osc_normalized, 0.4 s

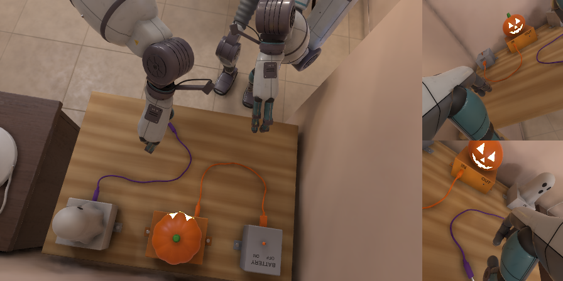R 731 -117 58, -15 -12 -98, 99 0 -15, 12, tips 24 35 133, 26 81 135, 9 55 93. L 542 101 62, 14 8 -99, -87 -46 -16, 119, tips 21 14 152, 30 -130 154, 6 -130 154. Base. Camera 935 65 793, -31 -5 -95, -41 91 9

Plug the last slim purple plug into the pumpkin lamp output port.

[-0.305, 0.106, -0.065, 0.126, -0.098, -0.726, 0.80, 0.000, 0.000, 0.000, 0.000, 0.000, 0.000, 0.000, 0.000, 0.000, 0.000, 0.000, 0.000, 0.000, 0.000, 0.000, -1.00, 0.000, 0.000, 0.000, 0.000, 0.000, 0.000, 0.000, 0.000, 0.000, 0.000, 0.000, 0.000]
